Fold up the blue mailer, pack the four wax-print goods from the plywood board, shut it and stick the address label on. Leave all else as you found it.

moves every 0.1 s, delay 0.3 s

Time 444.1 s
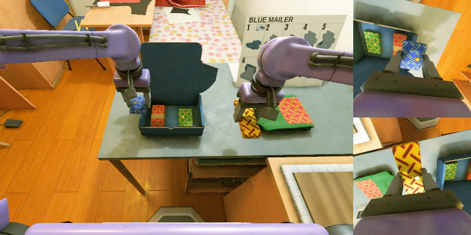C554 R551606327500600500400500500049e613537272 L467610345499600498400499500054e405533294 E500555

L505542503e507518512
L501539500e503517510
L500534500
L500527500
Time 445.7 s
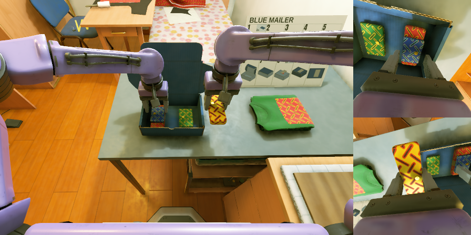C554 R524608343501600499400501500049e585532295 L477623353500600500400500500064e415538302 E500555

R475535514 L431474486500518496500e437508464
R487542508 L427478485500520496476e437515461
R496546504 L427480485500520496500e440521458
R500545501 L431481485500519496500
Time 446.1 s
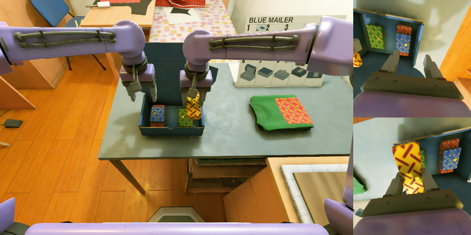C554 R509617351501600500400501500049e572538304 L463607350502600500400502509064e399535292 E500555

R501539500 L450487489500514497500
R500531500
R500520500 L489498497
R501511500500500500515 L497500499
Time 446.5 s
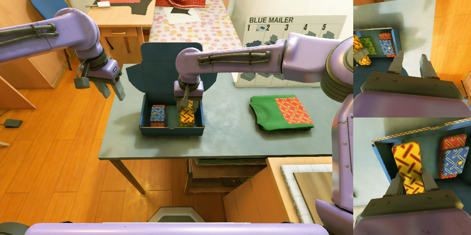C554 R507631353500600500400500500049e569544307 L440600346508600500405507530040e381541280 E500555

R501504500500501500510
hold
hold
R500498500
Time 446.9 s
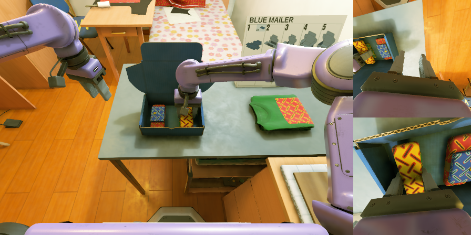C554 R507637353500600500400500500064e568546308 L435599345508600500406508534040e380542278 E500555

R500492500
R500482500e505494497
R500461500e507485492
R502441500e509476487
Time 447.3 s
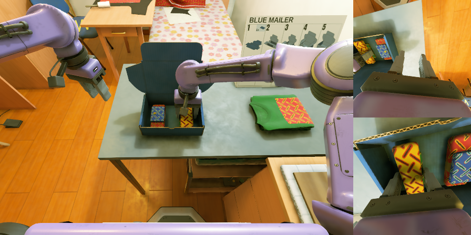C554 R507637353501600500400501501059e568546308 L435599345508600500406508534040e380542278 E500555

R510430498e515470481
R522430494500499501500e526470477
R541443488500496505500e549478471
R558456483500493510489e571491465
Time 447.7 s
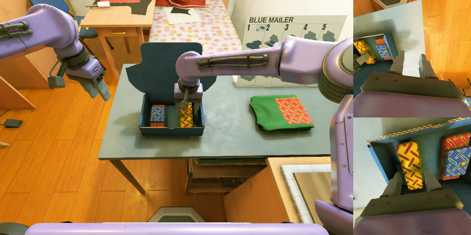C554 R507624353500600500400500501059e571539305 L435600345508600499406508534040e380542278 E500555

R570467480500491513500e583505458
R574472479500490515488e584516452
R575474479501490515500e579525447
R570477480501490514500e568530448
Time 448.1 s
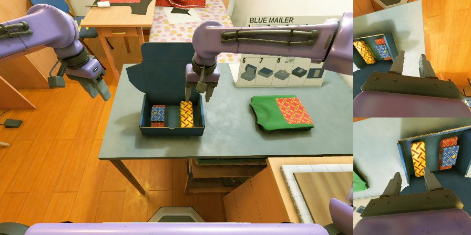C554 R518608350496600501400496497052e584534298 L435600345508600500406508534040e380542278 E500555

R551484485500493510500
R529492491
R511498496499498502500
hold
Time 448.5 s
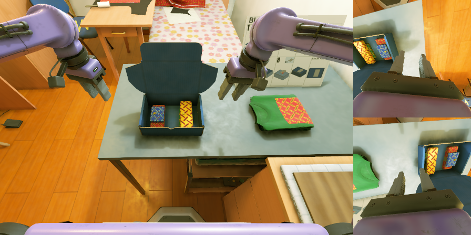C554 R541599344479598501403479486040e609540281 L435600345508600500406508534040e380542278 E500555

R500500500
hold
R497496506493507503500 L503499508502509497500
R490489517481519510500 L506498523506525491500
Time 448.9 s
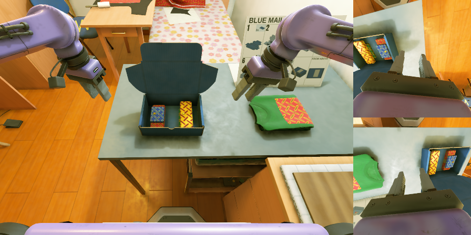C554 R548597341474597500405474483040e615544276 L435600345508600499406508534040e380542278 E500555

R482482529470530515500 L508498537509539485500
R477478537463536519500 L509498546511547481500e504525522
R475477539460539520500 L510498549512550480500e510527528
R476477539460540521500 L511497550513552479500
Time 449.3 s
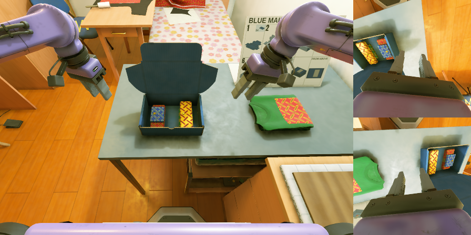C554 R547596343471595495405470491040e613543279 L436599347511599501410510543040e380543280 E500555

R477476538460540521500 L511496549513551479500
R477476538460541522500 L511496548513550479500
R476476539459541522500e488522520 L509498539511541482500
R476477539459541522500 L506500524507526488500
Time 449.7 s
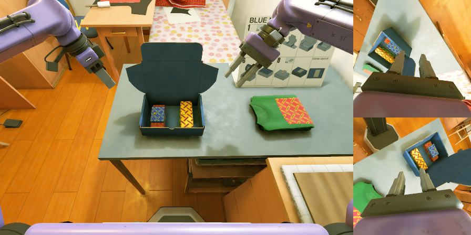C554 R540588354445580475420460545040e602542290 L439598362532595500449518584040e383551287 E500555

R477476538459540522500 L503500511504513494500
R477476536460539521500
R482480530467533517500
R489488520479521511500
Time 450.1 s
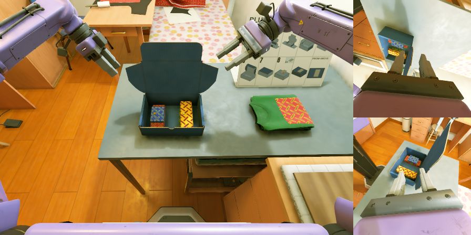C554 R532581367418551476460476588040e596548298 L442598375549587490497513599040e394557299 E500555

R496495510490511506500
hold
R500499501
hold
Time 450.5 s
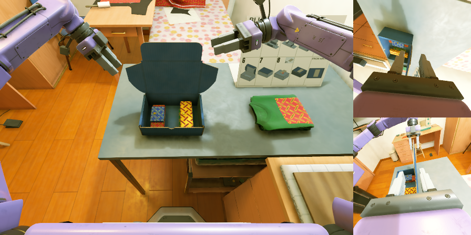C554 R525574378404527496498510600040e597550299 L442597376550586490501511599040e395557301 E500555

hold
hold
R499500500
L499500501
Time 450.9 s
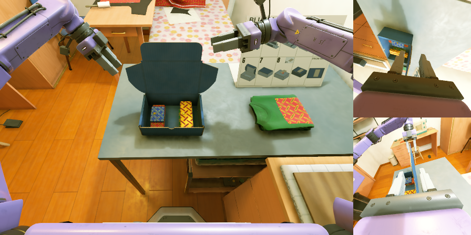C554 R525574378403526497500511599040e598550298 L442597376550586490501511599040e395557301 E500555

hold
R499499500
hold
hold
hold
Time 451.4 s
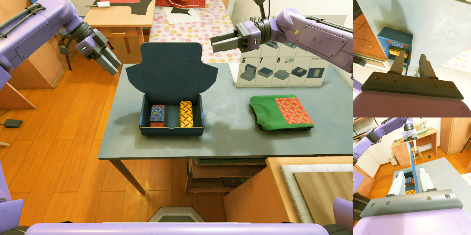C554 R525574378403526497500511599040e597550298 L442597376550586490501511599040e395557301 E500555

R487504499 L513505498
R475507499 L526511498
R467510499 L532514497
R469509499 L529513498e505505504
R478507499 L519508498e503504503
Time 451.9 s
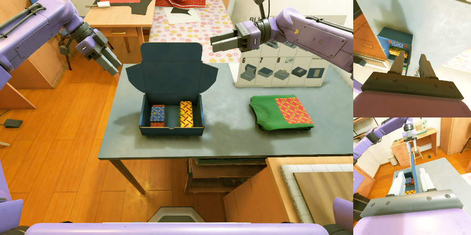C554 R524574378403526497500511599040e597550299 L443598376550586490501511599040e395557301 E500555

R488503499499500500460 L510503498500500500460e501504502
L504500499
hold
hold
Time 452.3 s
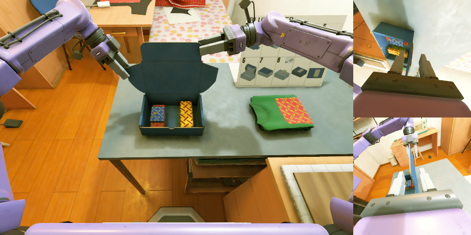C554 R515577378403526497500511599040e594550300 L452602375550586489501512599040e397558302 E500555

R500500499502500500500
R500500496510500500500
R500500492520500500500
R500501488532500500500
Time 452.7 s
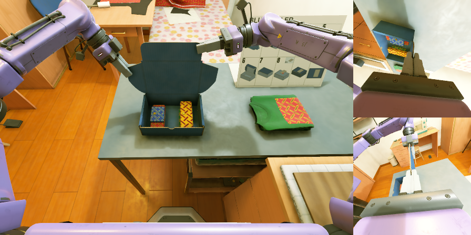C554 R513577378403526497500512599002e593550301 L453602375550586489501512599006e397559302 E500555

R500503484541499500500
R500505482549499500500
R500508482553499500500e535518476
R500512483556499500500e534528478
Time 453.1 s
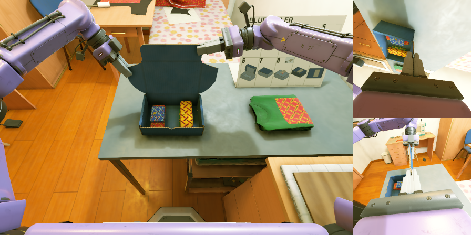C554 R513577375403526505501483599002e600549296 L453602375550586489501512599006e397559303 E500555

R500515484556500499500
R500517486556500499500
R499519489556499499500
R499520492556499499500
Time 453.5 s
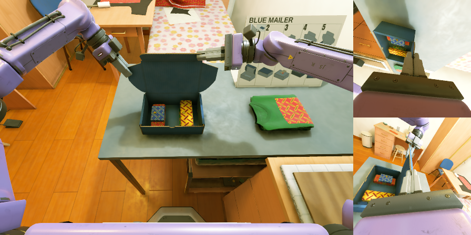C554 R513580369403518519501430571002e611556289 L453602375550586490501511599006e397559303 E500555

R499521495556499499500
R499521498555500499500
R499521501554500499500
R499520504552500499500
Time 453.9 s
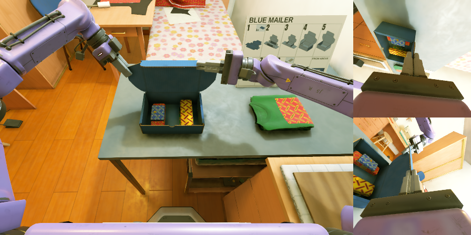C554 R513585366404506526500403524002e615566286 L453602375549586490501511599006e397559302 E500555

R499518506549500499500
R499516507544500499500
R499513508539500500500
R499510507529500500500
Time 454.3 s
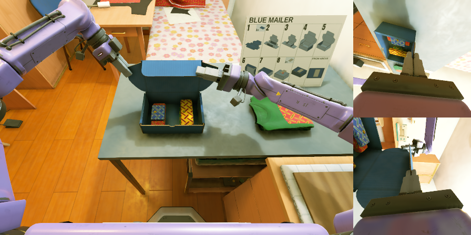C554 R513591367404491525500406466002e615579286 L453602375549586490501511599006e397559302 E500555

hold
R499500500497500499500
R499494495478500499500
R499487492460500500500
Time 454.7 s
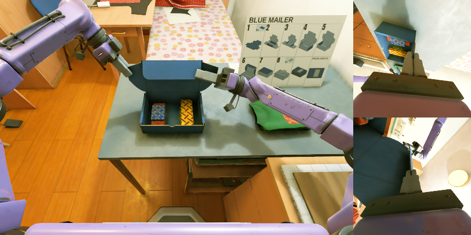C554 R513595369404482519500429430002e611589289 L453602375549586490501511599006e397559302 E500555

R499483491448500500500
R499480493443500500500
R499479496442500500500
R500480499447500500500e501460499
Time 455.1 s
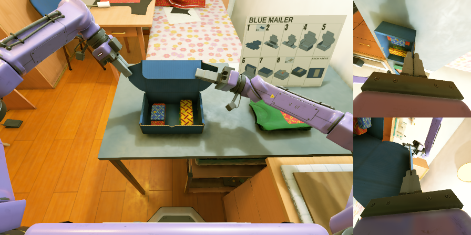C554 R513592367404490525500409459002e614582287 L453602375550586490501511599006e397559302 E500555

R500482501453500501500
R500488502468500501500
R500493501483500501532
hold
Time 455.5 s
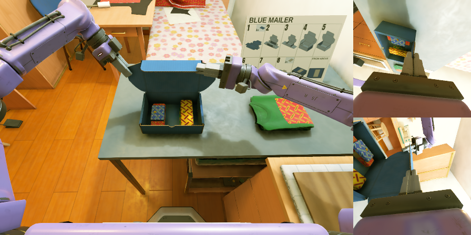C554 R513586366404506526499402519002e616569286 L453602375550586490501511599006e397559303 E500555

R500499500498499500500
hold
R502500500
R512499498
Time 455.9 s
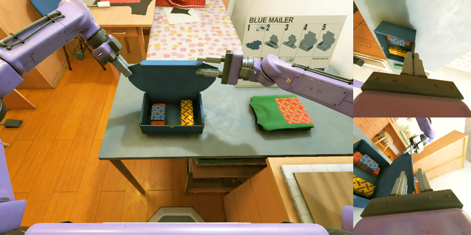C554 R513584366404509525500406534034e616565286 L453602375550586490501512599006e397559302 E500555

R521498495
R521498495
hold
hold
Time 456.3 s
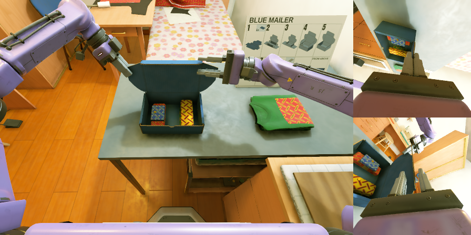C554 R516584366404509525500406534034e617565284 L453602375550586490501512599006e397559302 E500555

hold
hold
hold
hold
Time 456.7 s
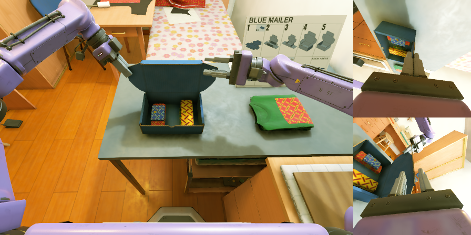C554 R519584365404509525500406534034e618565282 L453602375550586490501512599006e397559303 E500555

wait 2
R525500494502500500500
R548499490505499499500
R559502492513493495500
R552506498522484490500
R536509506532475484500
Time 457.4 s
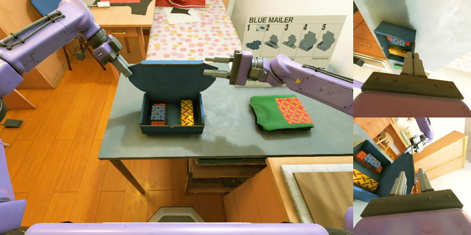C554 R521584365403509524500406534034e619565281 L453602375550586489501512599006e397559302 E500555

R523510510539468479500 L499501501
R515510512543465476500
R511511512545463475506
R508511513546463474500
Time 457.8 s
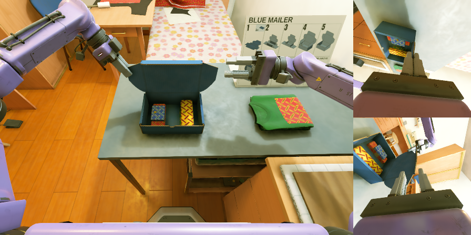C554 R538585364402516511485401507034e619565281 L453602375550586490501512599006e397559303 E500555

R506512514546462474500e462488534
R504512514546462474500e465487528
R503512514546462474500e471486520
R500512514546463474500e479485512
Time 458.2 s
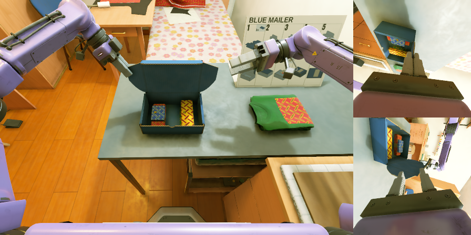C554 R542588367409539489469415458040e610562291 L453602375550586490501512599006e397559302 E500555

R497513513545464474500e486486508
R486518514536471479500
R476522514525480485500
R468523510514489492500
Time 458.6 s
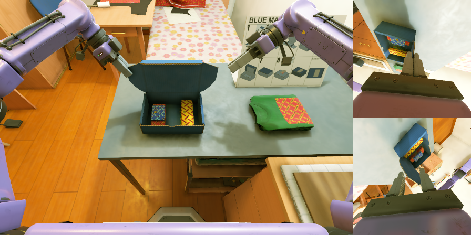C554 R543592371431570483478458412040e601558299 L453602375550586490501512599006e397559302 E500555

R467520506
R475513502
R486507500501500500460
hold
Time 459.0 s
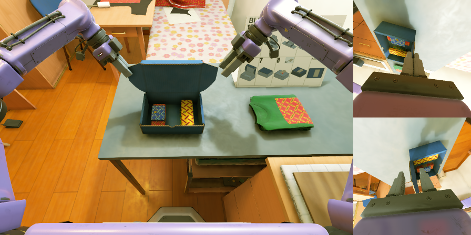C554 R536600376449586493499492400040e595557302 L453602375550586490501512599006e397559303 E500555

R498501500500500500500
hold
R499500499501501500500 L500501499501498500500
R499500494504508499500 L500501495507492501500
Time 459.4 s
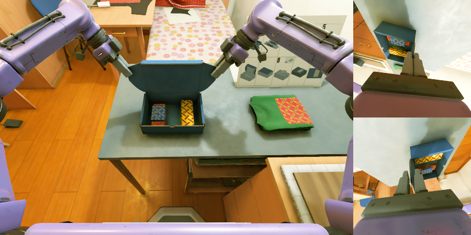C554 R531602376450586494500493400007e594557303 L453602375550586490501512599006e397559303 E500555

R499500487507517499500 L501501490512483502500
R497499480507531499500e539489467 L503501483513469502500
R494500476506542500500e538485463 L505501478510457501500
R490501475506550501500e529478464 L509502475508449499500
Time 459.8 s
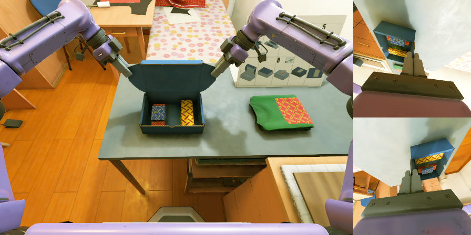C554 R531602375450587498496495400006e598556300 L453602375550587495496508600006e392558298 E500555

R486502475507554502500e515466469 L514503474507446497500
R482502476507555504500 L518504475507445495500
R480503479507554505500 L520504478507446494500
R479504483507554506500 L521505482507446494500
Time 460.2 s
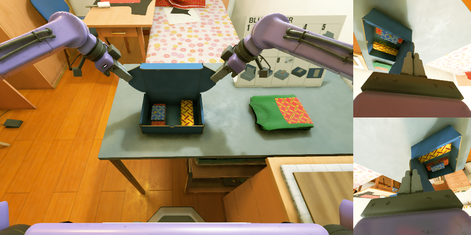C554 R530602368457586527451503413006e608549289 L454602369541587527451496587006e379554285 E500555

R480505487507553506500e449450506 L522506485507447493500
R481506488509551507500e440455509 L521507488509450493500
R484507490512544507500e440464510 L519509490512456493500
R487508490515534506500 L515510491515466493500
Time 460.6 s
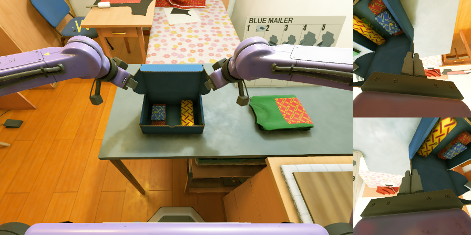C554 R524603361479582553410505457006e600533287 L460603362521582553410495543006e383543284 E500555

R491509490517522505500 L510511490517478495500
R495510490518512503500 L505512490518489496500e517496511
R498511490519504501500 L502513490518496498500e509504510
R500512491518499499500 L500513490518501500500
